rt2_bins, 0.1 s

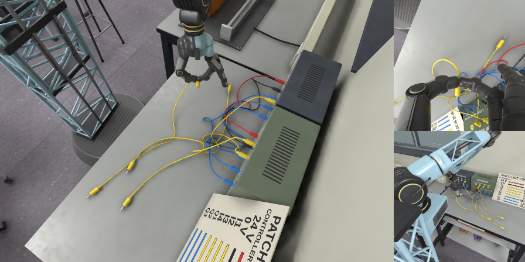R 638 12 134, 15 -15 -98, 88 48 6, 0, tips 0 -11 159, 30 94 176, 0 7 162, -30 94 177. Camera 811 -469 712, -15 44 -89, 93 37 3

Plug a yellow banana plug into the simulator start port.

0 140 120 133 127 129 150 255 128 128 128 128 128 128 128 128 128 128 128 128
